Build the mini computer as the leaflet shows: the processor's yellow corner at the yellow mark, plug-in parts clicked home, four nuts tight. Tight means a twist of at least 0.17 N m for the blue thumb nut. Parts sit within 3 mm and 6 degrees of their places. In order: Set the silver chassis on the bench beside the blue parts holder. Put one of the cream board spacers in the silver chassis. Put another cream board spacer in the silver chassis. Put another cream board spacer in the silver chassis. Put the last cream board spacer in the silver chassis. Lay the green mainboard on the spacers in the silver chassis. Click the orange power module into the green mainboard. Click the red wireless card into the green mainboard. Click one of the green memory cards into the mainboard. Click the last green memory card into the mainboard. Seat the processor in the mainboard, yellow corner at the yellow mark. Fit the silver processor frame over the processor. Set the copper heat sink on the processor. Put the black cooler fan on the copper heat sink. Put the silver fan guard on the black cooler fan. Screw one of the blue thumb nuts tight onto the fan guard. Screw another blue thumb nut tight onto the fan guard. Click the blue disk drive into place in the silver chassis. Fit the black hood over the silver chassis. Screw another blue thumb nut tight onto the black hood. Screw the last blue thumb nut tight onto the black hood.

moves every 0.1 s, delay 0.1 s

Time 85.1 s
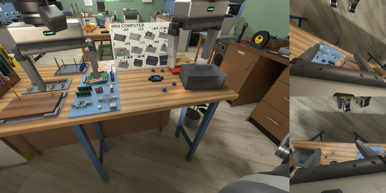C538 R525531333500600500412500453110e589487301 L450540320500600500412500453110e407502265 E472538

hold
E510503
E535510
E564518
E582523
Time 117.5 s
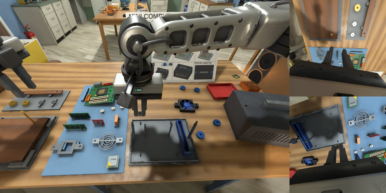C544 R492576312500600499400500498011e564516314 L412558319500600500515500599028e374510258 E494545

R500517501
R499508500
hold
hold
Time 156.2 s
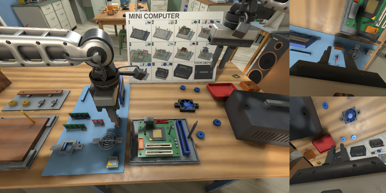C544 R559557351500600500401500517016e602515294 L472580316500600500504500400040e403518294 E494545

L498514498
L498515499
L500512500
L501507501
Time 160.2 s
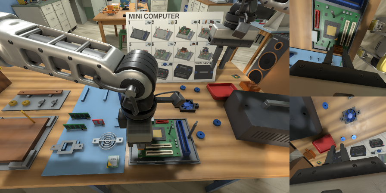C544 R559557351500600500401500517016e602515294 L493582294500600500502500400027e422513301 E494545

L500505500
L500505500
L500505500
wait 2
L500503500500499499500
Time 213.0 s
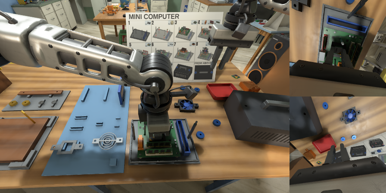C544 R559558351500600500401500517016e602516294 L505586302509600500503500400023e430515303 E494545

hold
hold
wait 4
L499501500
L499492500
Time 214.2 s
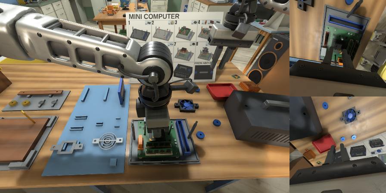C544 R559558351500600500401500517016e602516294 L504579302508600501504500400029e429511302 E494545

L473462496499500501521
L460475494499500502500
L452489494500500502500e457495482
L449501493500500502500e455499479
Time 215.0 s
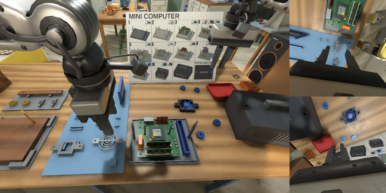C544 R559557351500600500401500517016e602515294 L472566298504600500504500400050e398506287 E494545

L450519493500500503500
L453519492
L458520492500500502500
L466520494500500502500e477513470
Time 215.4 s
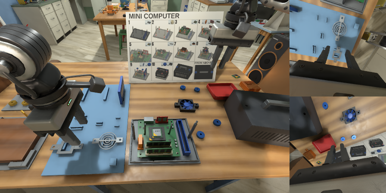C544 R559557351499600500401500517016e602515294 L451574295502600500504500400050e381514273 E494545

L475520496
L485517498
L493514498
hold
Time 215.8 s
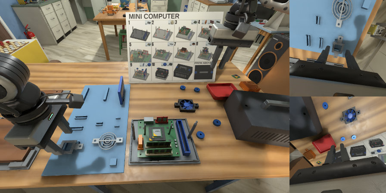C544 R559557351500600500401500517016e602515294 L439583293500600500504500400050e374520263 E494545

L500502500
hold
hold
hold
L500503500
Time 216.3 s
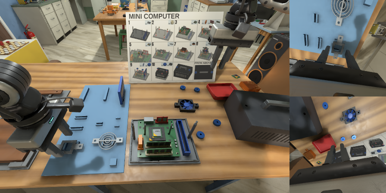C544 R559557351500600500401500517016e602515294 L439585293500600500504500400050e374521263 E494545

L500507500
L500509500
L499509500
L500507500
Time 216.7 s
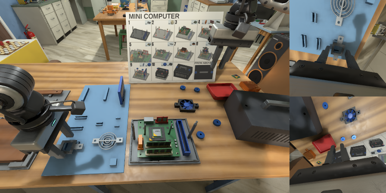C544 R559557351500600500401500517016e602515294 L439587293500600500504500400050e374522263 E494545

L500505500
hold
hold
L500500500500500500460
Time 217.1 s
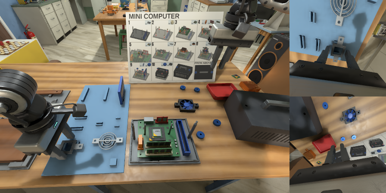C544 R559557351500600500401500517016e602515294 L439589293500600500504500400050e374523263 E494545

L500500500500500500460
L500500500500500500461
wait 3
L501491500
L503481500
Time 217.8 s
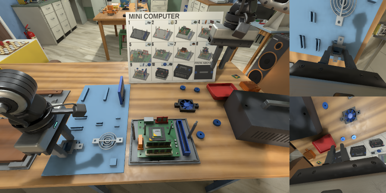C544 R559557351500600500401500517016e602515294 L439589293500600500504500400039e374523263 E494545

L510471501
L518467503e513479516
L530467505
L539470506
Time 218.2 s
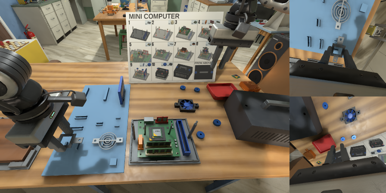C544 R559557351500600500401500517016e602515294 L443578293500600500504500400039e376517266 E494545

L545476507
L547480507
L549483506500501500500
L549485505e546480528
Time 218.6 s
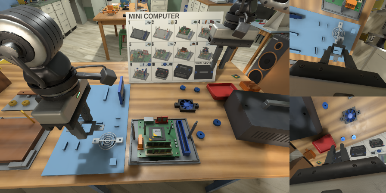C544 R559557351500600500401500517016e602515294 L461567296500600500504500400039e391508282 E494545

L549487506
L549489507
L549493507
L548497508
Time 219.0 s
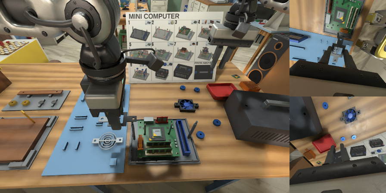C544 R559557351500600500401500517016e602515294 L482561299499600500503500400039e411501293 E494545

L545505507
L540512506500500499500
L528519505
L515522504
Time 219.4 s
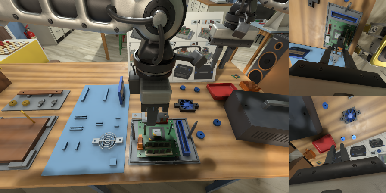C544 R559557351500600500401500517016e602515294 L501563301499600499503499400039e430501299 E494545

L506520502
L502515500
L500508499
hold
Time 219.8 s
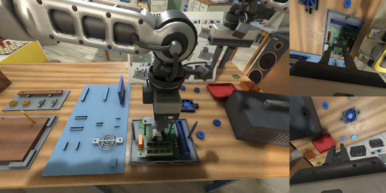C544 R559557351500600500401500517016e602515294 L506571302500600499503499400039e434505301 E494545

hold
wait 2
L500501501
L500502501499501501500
L499503500
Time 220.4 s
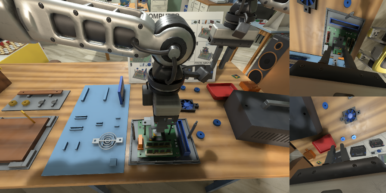C544 R559557351500600500401500517016e602515294 L506572302500600499503499400039e434506301 E494545

L499504500
L500505500
L501505500
hold
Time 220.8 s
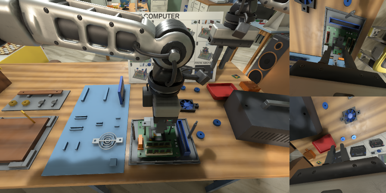C544 R559557351500600500401500517016e602515294 L506574302499600499502499400039e435507301 E494545

L500501500
hold
hold
L500505500
L500511500e501502501
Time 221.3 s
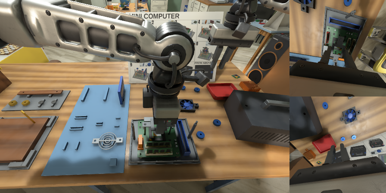C544 R559557351500600500401500517016e602515294 L506574302499600499502499400039e435507302 E494545

L500514500e502503501
L500513500
L500513500
L500513500
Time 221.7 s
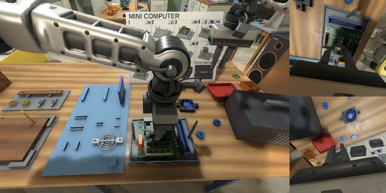C544 R559557351500600500401500517016e602515294 L506580302499600499502499400039e436509302 E494545

L500514500
L501513500
L500509501
L500505501
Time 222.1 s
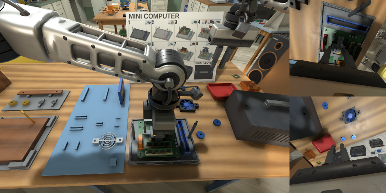C544 R559557351500600500401500517016e602515294 L506586302499600499502499400039e436512303 E494545

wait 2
L499502501
L499501501
hold
L498501500
